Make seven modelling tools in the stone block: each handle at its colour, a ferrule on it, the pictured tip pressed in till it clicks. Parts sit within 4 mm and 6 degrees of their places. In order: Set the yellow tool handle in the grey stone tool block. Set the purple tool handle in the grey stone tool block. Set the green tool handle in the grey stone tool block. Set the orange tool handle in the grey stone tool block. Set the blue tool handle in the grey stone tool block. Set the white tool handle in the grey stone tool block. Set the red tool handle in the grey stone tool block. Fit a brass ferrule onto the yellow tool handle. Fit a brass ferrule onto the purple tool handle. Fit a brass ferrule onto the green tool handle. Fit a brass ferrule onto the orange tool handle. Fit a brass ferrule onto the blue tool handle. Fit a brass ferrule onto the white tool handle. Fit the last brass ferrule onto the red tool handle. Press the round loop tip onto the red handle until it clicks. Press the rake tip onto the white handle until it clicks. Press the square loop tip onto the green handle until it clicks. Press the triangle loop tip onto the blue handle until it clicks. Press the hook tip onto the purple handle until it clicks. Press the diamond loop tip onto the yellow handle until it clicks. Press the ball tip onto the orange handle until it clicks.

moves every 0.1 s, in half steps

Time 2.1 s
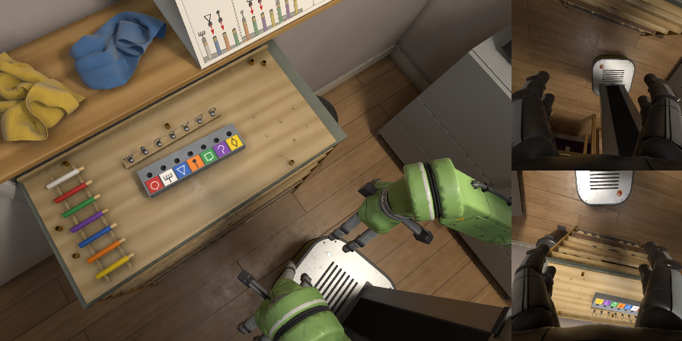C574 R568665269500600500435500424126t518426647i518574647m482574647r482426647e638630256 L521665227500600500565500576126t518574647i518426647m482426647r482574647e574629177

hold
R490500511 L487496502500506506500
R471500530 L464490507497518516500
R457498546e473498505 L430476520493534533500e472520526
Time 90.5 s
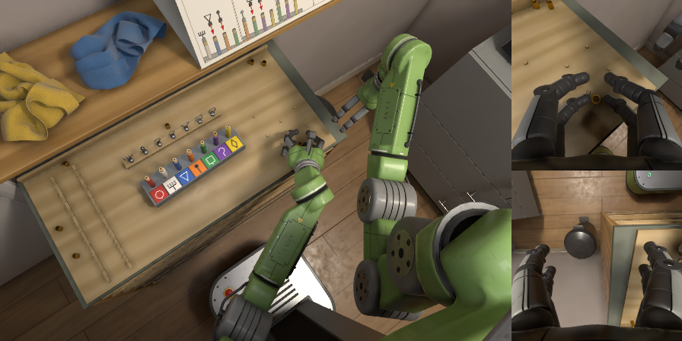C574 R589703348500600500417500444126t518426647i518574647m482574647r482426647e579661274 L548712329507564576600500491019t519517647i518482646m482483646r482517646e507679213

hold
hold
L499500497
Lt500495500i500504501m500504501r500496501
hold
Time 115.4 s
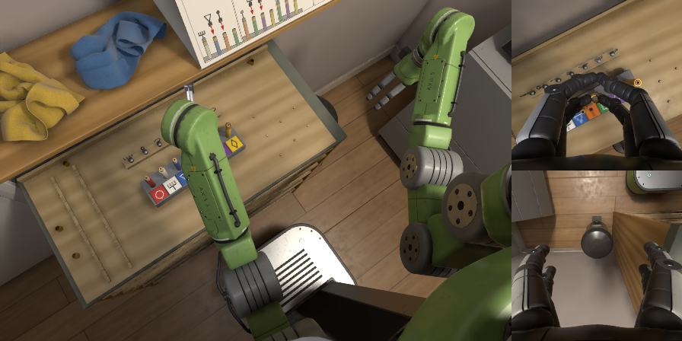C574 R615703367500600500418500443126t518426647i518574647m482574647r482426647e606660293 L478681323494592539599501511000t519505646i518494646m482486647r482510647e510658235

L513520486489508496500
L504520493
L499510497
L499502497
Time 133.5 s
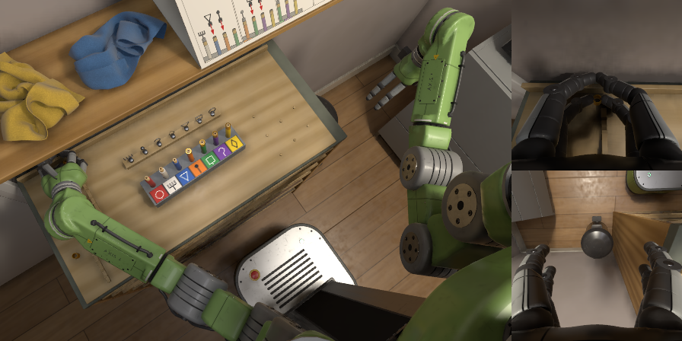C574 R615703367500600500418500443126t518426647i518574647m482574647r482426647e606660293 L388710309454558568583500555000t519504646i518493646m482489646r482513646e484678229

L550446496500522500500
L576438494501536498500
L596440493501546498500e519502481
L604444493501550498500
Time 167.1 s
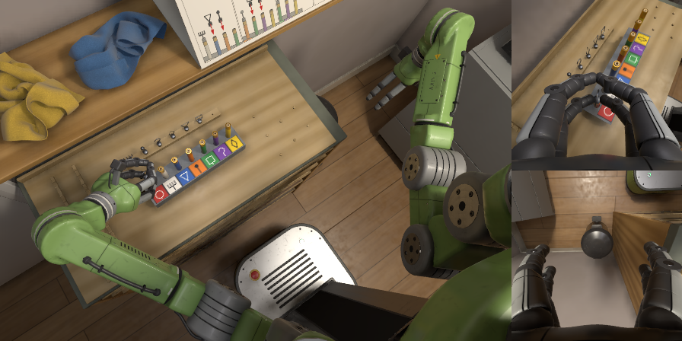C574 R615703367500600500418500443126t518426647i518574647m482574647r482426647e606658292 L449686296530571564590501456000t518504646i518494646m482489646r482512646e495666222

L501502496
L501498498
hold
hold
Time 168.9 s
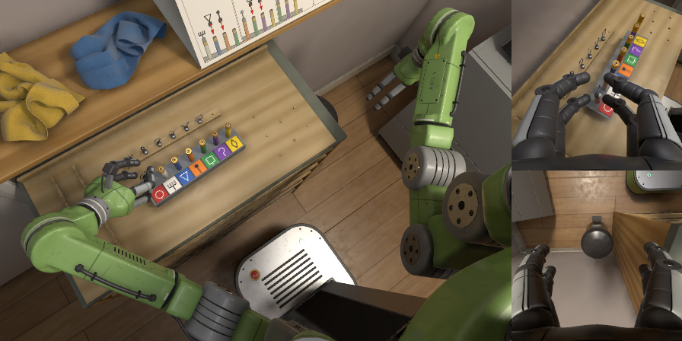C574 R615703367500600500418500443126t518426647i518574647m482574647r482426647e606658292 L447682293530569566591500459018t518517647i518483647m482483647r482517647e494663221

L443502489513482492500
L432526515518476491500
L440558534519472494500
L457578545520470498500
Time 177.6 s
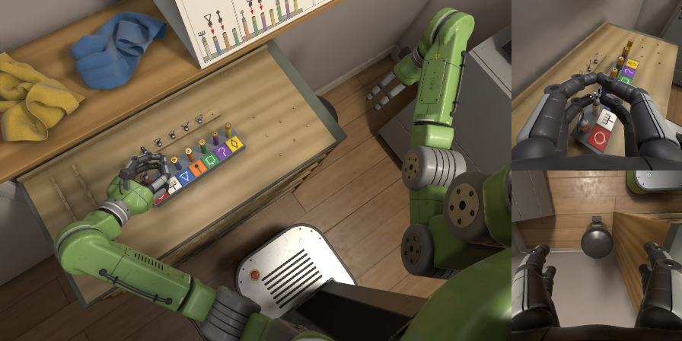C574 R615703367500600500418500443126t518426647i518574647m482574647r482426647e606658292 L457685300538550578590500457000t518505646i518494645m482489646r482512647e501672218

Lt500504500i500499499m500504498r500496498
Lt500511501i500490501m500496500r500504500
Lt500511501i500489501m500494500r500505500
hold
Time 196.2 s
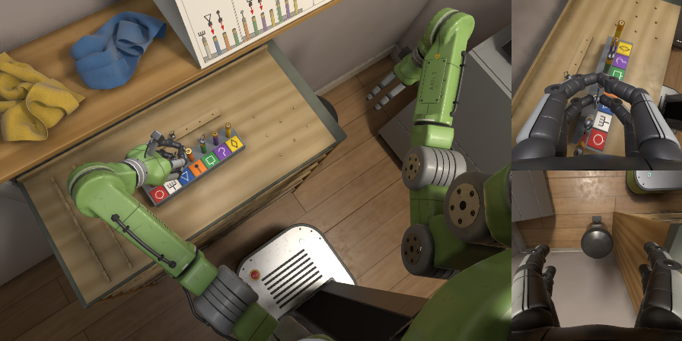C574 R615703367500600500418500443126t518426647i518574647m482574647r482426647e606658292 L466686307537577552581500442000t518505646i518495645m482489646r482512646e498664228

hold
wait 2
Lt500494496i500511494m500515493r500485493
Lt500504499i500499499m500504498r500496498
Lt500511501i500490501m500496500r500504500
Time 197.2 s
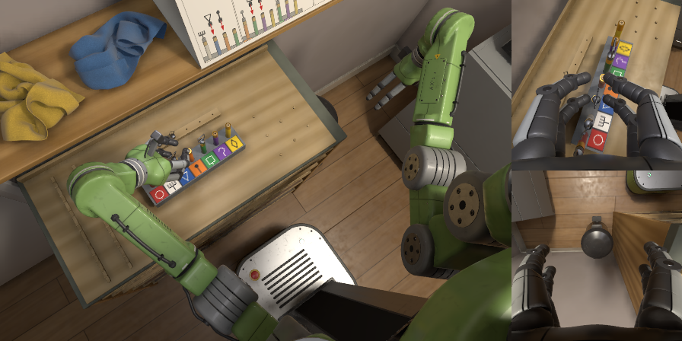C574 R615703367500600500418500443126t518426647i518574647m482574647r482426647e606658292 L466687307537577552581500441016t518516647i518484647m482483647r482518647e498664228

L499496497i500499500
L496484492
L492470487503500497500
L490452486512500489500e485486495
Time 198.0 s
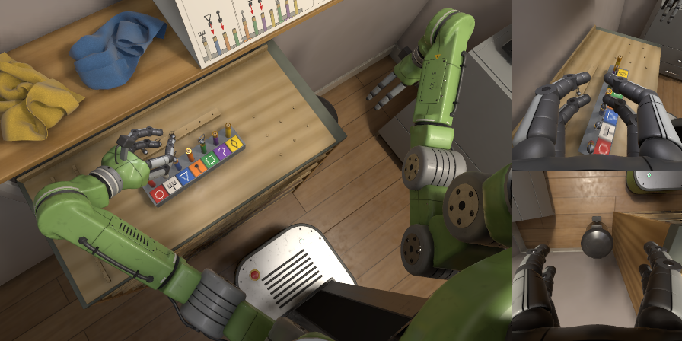C574 R615703366500600500418500443126t518426647i518574647m482574647r482426647e606658292 L459672309548552570583498444017t518517646i518483647m482483646r482517647e492663227

L436522556532500481500
L439558555513510494500
L450586542496518507500
L469600523487520514500
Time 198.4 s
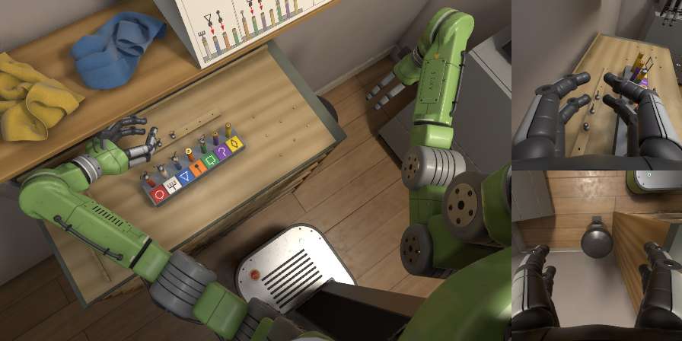C574 R615703367500600500418500443126t518426647i518574647m482574647r482426647e606658292 L447686320557546568577499436017t518517646i518483647m482483646r482517647e478663235

L485600507486518516500
L496582499488514515500
L501560498492508512500
L502540501493504508500
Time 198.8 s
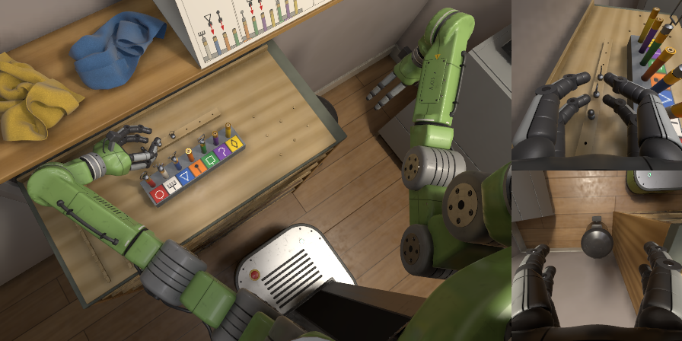C574 R615703366500600500418500443126t518426647i518574647m482574647r482426647e606658292 L446702320559556559571500429017t518517646i518483647m482483646r482517647e473663240

L502528501496504505500
L501514498
hold
hold
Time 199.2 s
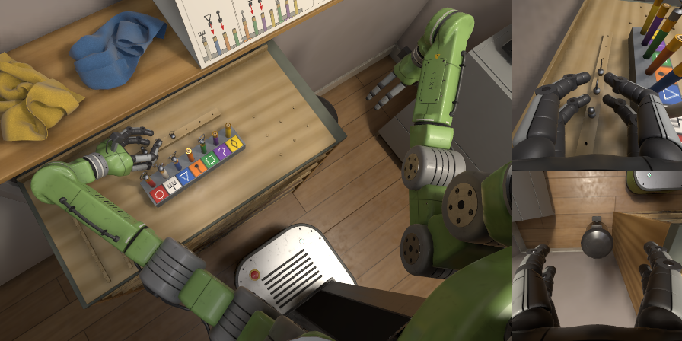C574 R615703367500600500418500443126t518426647i518574647m482574647r482426647e606658292 L446705320559557557570500428017t518517646i518483647m482483646r482517647e473664241

L503498499
hold
L508506507
L514514513
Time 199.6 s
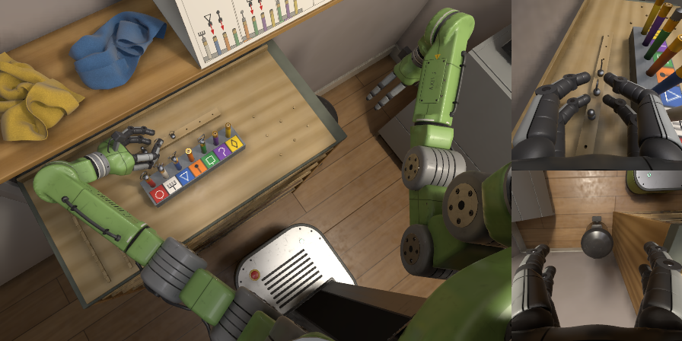C574 R615703366500600500418500443126t518426647i518574647m482574647r482426647e606658292 L447706321559557557570500428017t518517646i518483647m482483646r482517647e473664241

L520516515
L518514515
L512508508
hold
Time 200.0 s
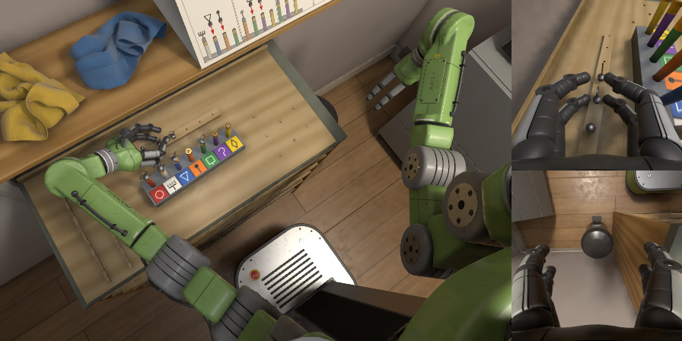C574 R615703367500600500418500443126t518426647i518574647m482574647r482426647e606658292 L450709324559557557570500428017t518517646i518483647m482483646r482517647e475666242

hold
L501500496
Lt500498500i500503500m500502500r500497500
Lt500495500i500505500m500504500r500495500
Li500505500
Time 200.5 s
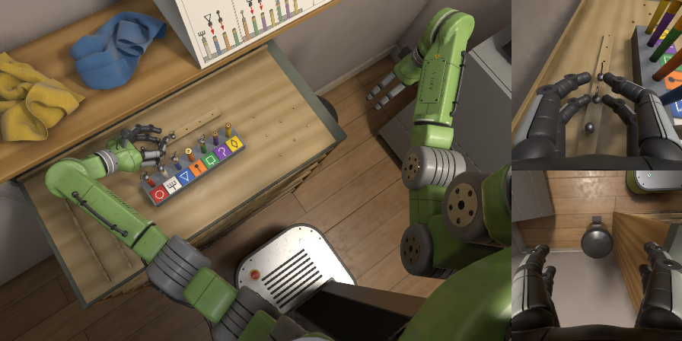C574 R615703367500600500418500443126t518426647i518574647m482574647r482426647e606658292 L450709324559557557570500428013t518514646i518485647m482485646r482515647e475666242

Lt500495500i500505500m500504500r500495500
Lt500495500i500505500m500504500r500499500
Li500505500m500500501r500500499
Lt500495500i500505500m500499500r500500499
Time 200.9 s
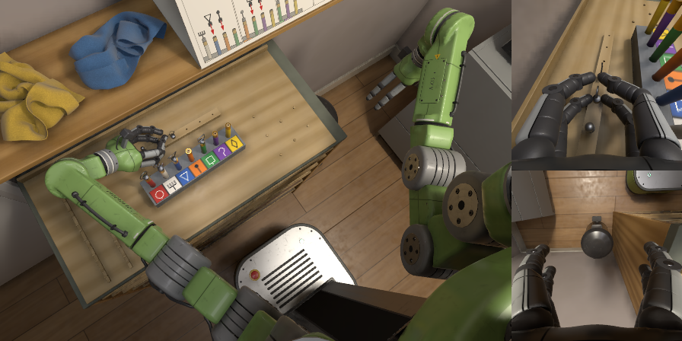C574 R615703367500600500418500443126t518426647i518574647m482574647r482426647e606658292 L450709324559557557570500428001t518508646i518491647m482487647r482514647e475666242

Lt500499500i500502499m500503499r500497499
Lt500497498i500506497m500508497r500491497
Lt500494497i500510495m500513495r500487496
Lt500493496i500512494m500515494r500485494
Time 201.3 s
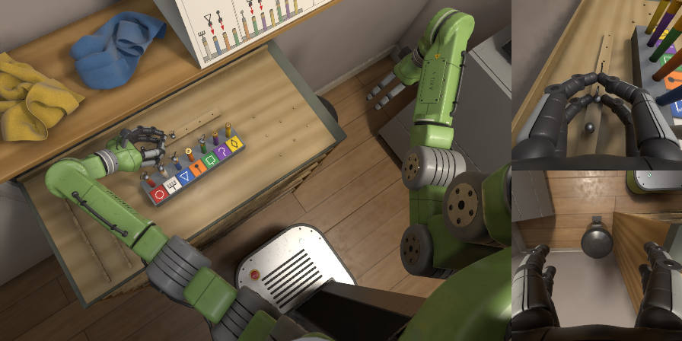C574 R615703367500600500418500443126t518426647i518574647m482574647r482426647e606658292 L450709324559557557570500428000t518506645i518495645m482487647r482514647e475666242

Lr500485494
hold
L501496498
L501486498
L502474501
L506460502503498499500
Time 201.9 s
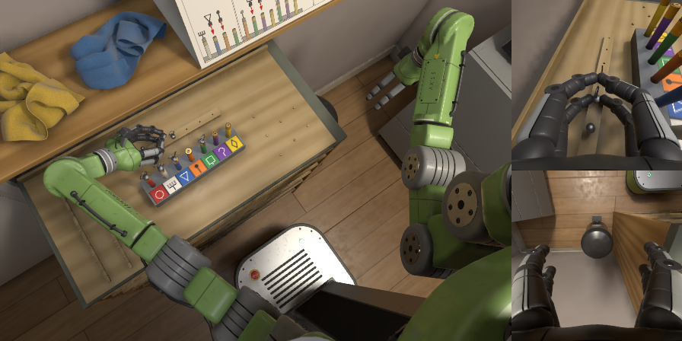C574 R615703367500600500418500443126t518426647i518574647m482574647r482426647e606658292 L450706324559557557570500428000t518506645i518495645m482488647r482512646e475665242

L514450507503496497500
L530432517508490494500
L548416527513486492500
L565410527516484491500
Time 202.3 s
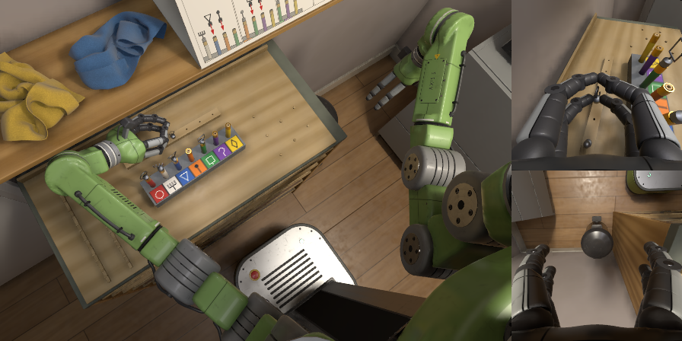C574 R615703367500600500418500443126t518426647i518574647m482574647r482426647e606658292 L456693328556552564575502434000t518506645i518495645m482488647r482512646e481665240

L578414520516482491500e562524473
L592428502508484494500e572528461
L603444484501490498500e576522456
L605466472490496505500e567510464
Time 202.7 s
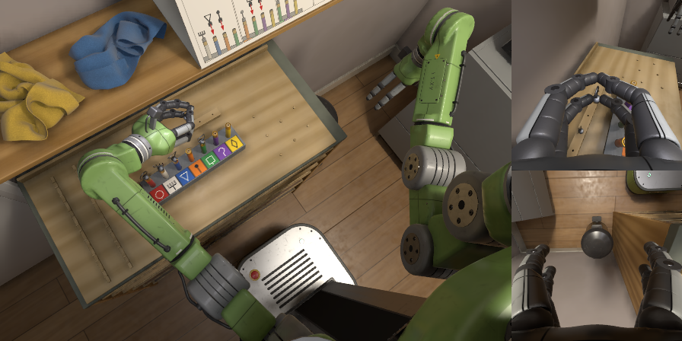C574 R615703367500600500418500443126t518426647i518574647m482574647r482426647e606658292 L474677330550547573582503443000t518506645i518495645m482488647r482512646e496670232

L596488472481502506500
L570508480483504507500
L540518488488504504500
L515514493
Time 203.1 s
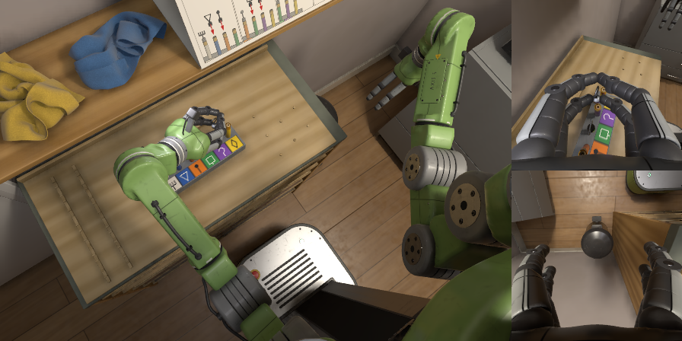C574 R615703367500600500418500443126t518426647i518574647m482574647r482426647e606658292 L489678325547557567582501442000t518506645i518495645m482488647r482512646e505670228

L504506495
hold
hold
hold
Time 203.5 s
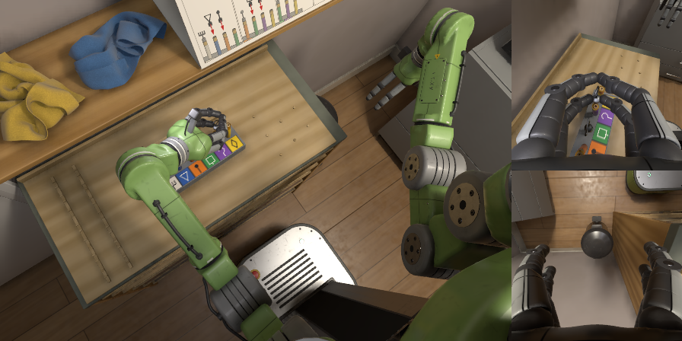C574 R615703367500600500418500443126t518426647i518574647m482574647r482426647e606658292 L490678325548557567581500442000t518506645i518495645m482488647r482512646e505671228

L499512496
L496526494
L496520494
hold
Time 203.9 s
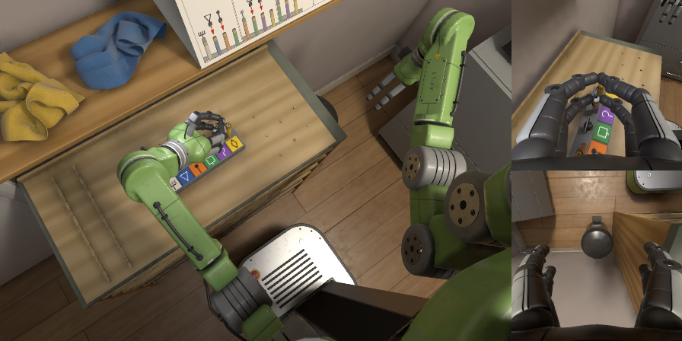C574 R615703367500600500418500443126t518426647i518574647m482574647r482426647e606658292 L489682324548557567581500441000t518506645i518495645m482488647r482512646e506672227

L501500496
hold
hold
hold
L498502499
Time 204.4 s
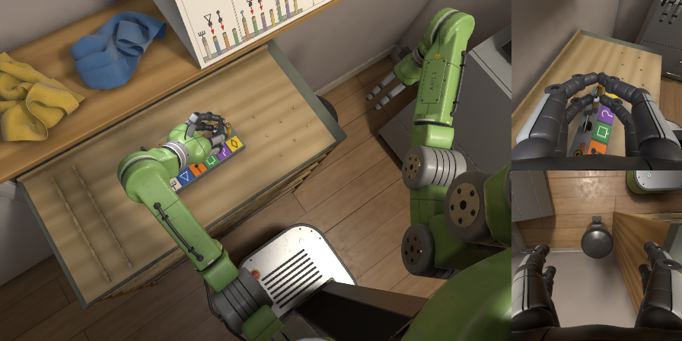C574 R615703367500600500418500443126t518426647i518574647m482574647r482426647e606658292 L489682324548557567581500441000t518506645i518495645m482488647r482512646e506672227

L499504497
L501506498
L501506498
L501506498
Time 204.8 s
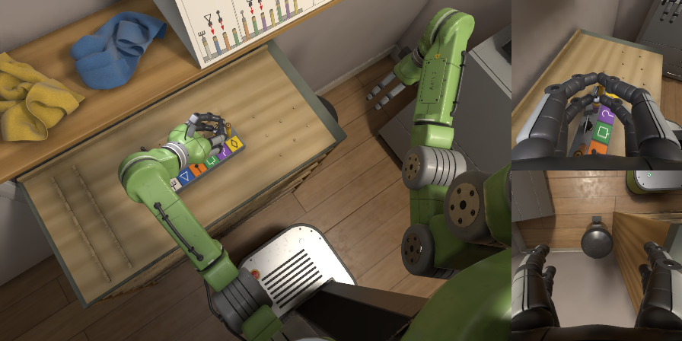C574 R615703367500600500418500443126t518426647i518574647m482574647r482426647e606658292 L489683324548557567581500441000t518506645i518495645m482488647r482512646e506672227

hold
hold
hold
L499506497t500489495i500516492m500520491r500481492
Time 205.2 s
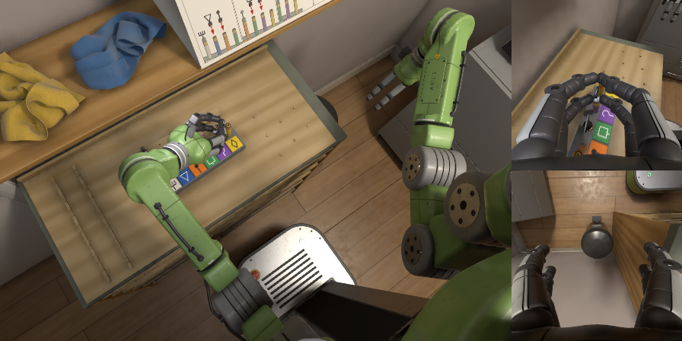C574 R615703367500600500418500443126t518426647i518574647m482574647r482426647e606658292 L489684324548557567581500441000t518506645i518495645m482488647r482512646e506672226

L501512498t500488494i500518490m500521489r500479490
L501514498m500521489
L501514496
L501514498m500521490
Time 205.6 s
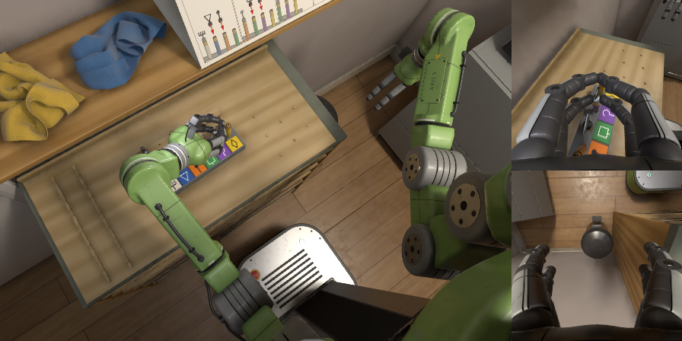C574 R615703366500600500418500443126t518426647i518574647m482574647r482426647e606658292 L489685324548557567581501442000t518506645i518495645m482489646r482511646e506673226

L501514498
hold
hold
L501502498
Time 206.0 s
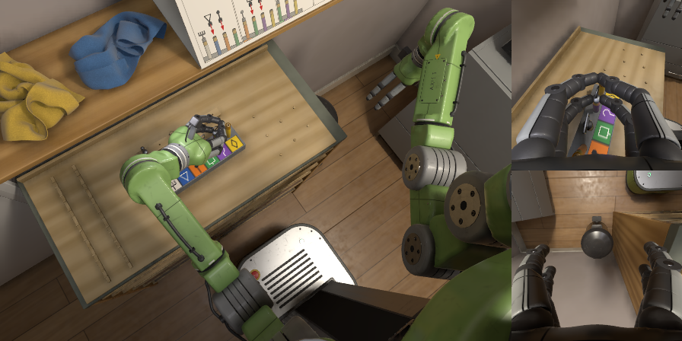C574 R615703367500600500418500443126t518426647i518574647m482574647r482426647e606658292 L489686324548557567581500441000t518506645i518495645m482489646r482511646e506673226

L501498496
L501496498
L501498498
hold
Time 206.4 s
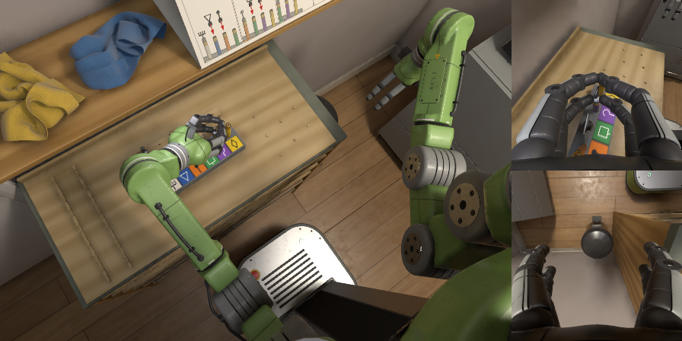C574 R615703367500600500418500443126t518426647i518574647m482574647r482426647e606658292 L489686324548557567581500441000t518506645i518495645m482489646r482511646e506673226

hold
Li500517491m500521490
Lt500494496i500511494m500515493r500485493
Lt500503500i500498499m500504498r500496498
Lt500510501i500489501m500496500r500504500
Lt500510502i500489502m500495501r500505501
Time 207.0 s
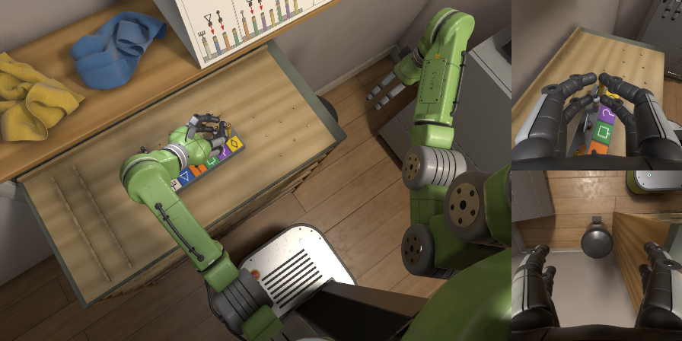C574 R615703367500600500418500443126t518426647i518574647m482574647r482426647e606658292 L489686324548557567581500441006t518512646i518490645m482486646r482514646e506673226

Lt500507501i500491502m500495500r500505501
Lm500497500
Lm500499500r500501500
L499496496
L495488490
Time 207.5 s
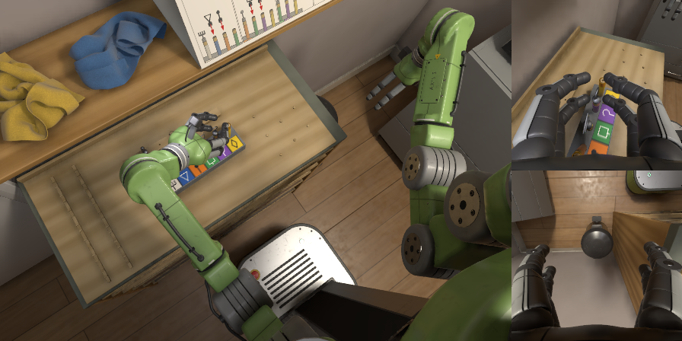C574 R615703367500600500418500443126t518426647i518574647m482574647r482426647e606658292 L489686324548557567581500441017t518516646i518484647m482483647r482517647e506673226

L486480485501502498500
L478478484503504497500
L474480485504506493500
L470488481505506491500
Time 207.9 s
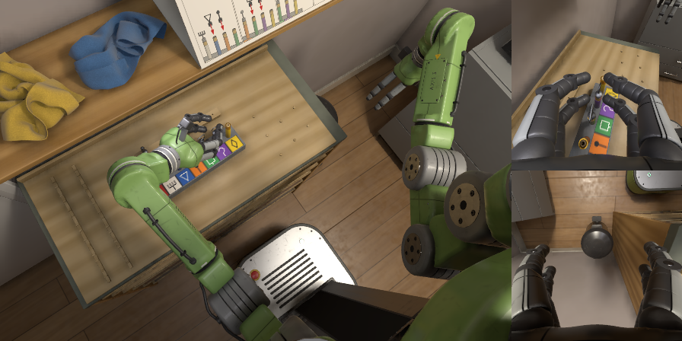C574 R615703367500600500418500443126t518426647i518574647m482574647r482426647e606658292 L485682321551555566580499439017t518517646i518484647m482483647r482517647e504671227

L470494477503506491500
L472500471503504492500
L472500471503502492500
L469498479501502492500
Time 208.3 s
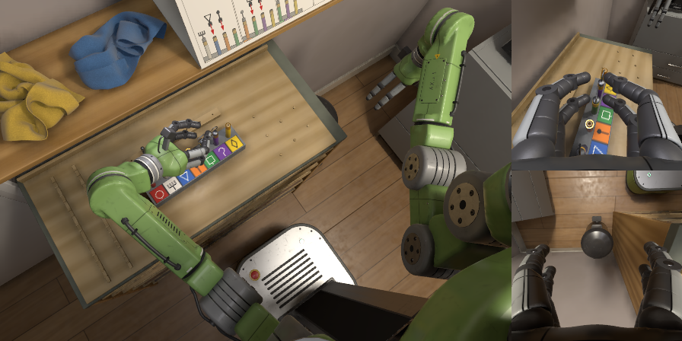C574 R615703367500600500418500443126t518426647i518574647m482574647r482426647e606658292 L479681316556550566578496437017t518517646i518484647m482483647r482517647e500670226

L466494488501502492500
L463494504503502492500
L466492520503502492500
L470492532503500492500
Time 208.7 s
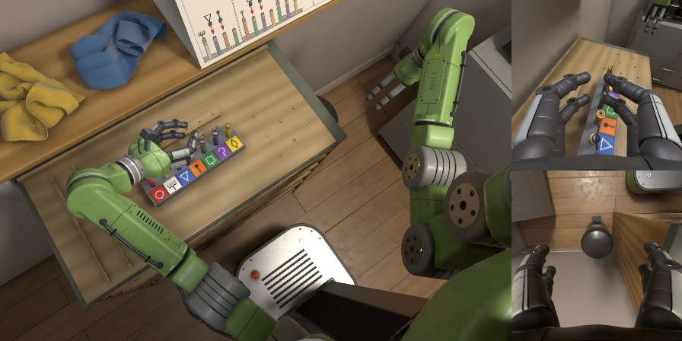C574 R615703367500600500418500443126t518426647i518574647m482574647r482426647e606658292 L472680317560545566576492436017t518517646i518484647m482483647r482517647e493667230

L476496540502500494500
L479500542
L480506540500502500500
L478516535499502504500
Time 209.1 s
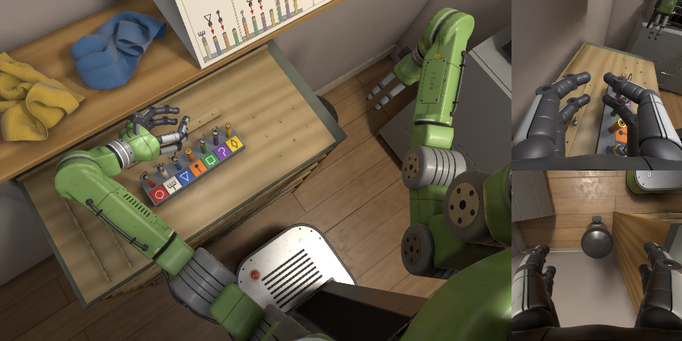C574 R615703367500600500418500443126t518426647i518574647m482574647r482426647e606658292 L467680326563543565575490434017t518517646i518484647m482483647r482517647e486664237

L474524527497504508500
L468538512496504511500
L466552501497504514500
L469558492497504514500
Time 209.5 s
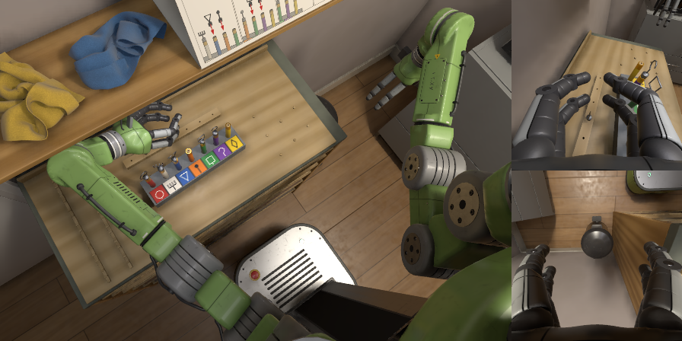C574 R615703367500600500418500443126t518426647i518574647m482574647r482426647e606658292 L460688330562549561573493432017t518517646i518484647m482483647r482517647e481663242

L474558485497506514500
L481554483497506514500
L486550485498504512500
L493540489499502510500
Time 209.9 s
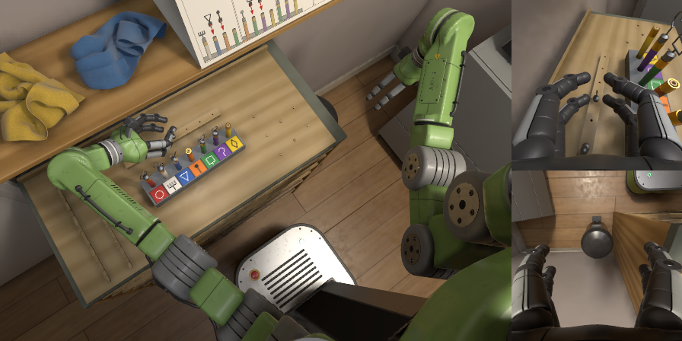C574 R615703367500600500418500443126t518426647i518574647m482574647r482426647e606658292 L455700327560555558570498429017t518517646i518484647m482483647r482517647e478664242

L498532493497502508500
L501520496499500504500
hold
hold
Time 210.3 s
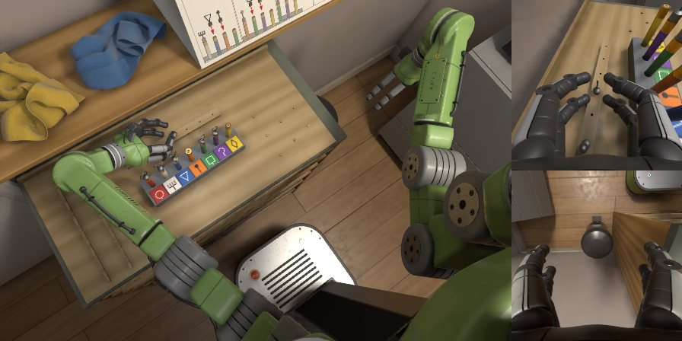C574 R615703367500600500418500443126t518426647i518574647m482574647r482426647e606658292 L455705326559557557570500428017t518517646i518484647m482483647r482517647e479666242

hold
L509506505
L516512514
L522516516
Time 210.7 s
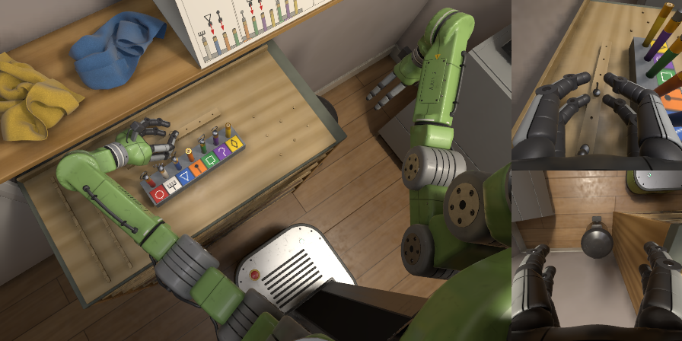C574 R615703366500600500418500443126t518426647i518574647m482574647r482426647e606658292 L457707328559557557570500428017t518517646i518484647m482483647r482517647e479667243

L518514515
L510510508
L504502501
hold
